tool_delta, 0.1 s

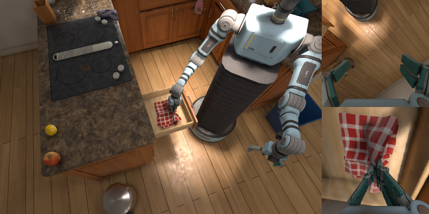R 85 1177 558, -8 99 -15, 94 12 31, 4. L 499 892 164, 0 100 0, 89 0 -45, 120. Camera 1970, 0 90 44, 100 0 0

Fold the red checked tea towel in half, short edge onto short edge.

R498488479498499500497 L500500500
